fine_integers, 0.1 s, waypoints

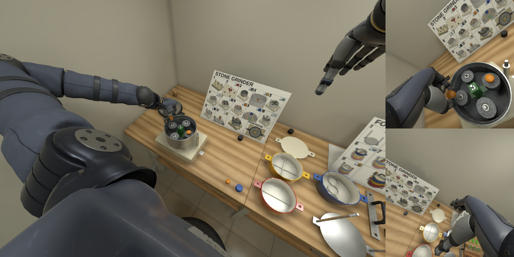R 549 2 517, 0 0 -100, 100 0 0, 96, tips 15 -12 123, 21 106 124, 4 106 125, -13 107 122, -28 104 102. L 411 443 187, 0 0 -100, -99 -14 0, 8, tips 16 -30 124, 16 -61 125, 6 -44 65, -10 -42 57, -22 -41 52. Base. Head 40 52. Camera 108 49 712, 48 40 -78, 64 -77 0
54940,241,51719,22212,22214,-5,9600,1493,-1199,12308,2112,10565,12424,394,10618,12530,-1256,10668,12163,-2816,10436,10223,41116,44262,18717,23661,-20630,7,776,1550,-2983,12428,1560,-6091,12519,630,-4427,6477,-1012,-4231,5750,-2211,-4107,5216,0,0,0,6984,9004

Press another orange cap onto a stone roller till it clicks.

54953,227,51711,22213,22215,-5,9600,1493,-1193,12310,2112,10562,12425,393,10616,12531,-1256,10666,12164,-2816,10434,10224,41193,44205,18497,23662,-20630,3,0,1675,-3642,12222,1642,-5488,12344,596,-4442,6443,-1018,-4239,5751,-2107,-4177,5178,-12,3,0,6972,9000
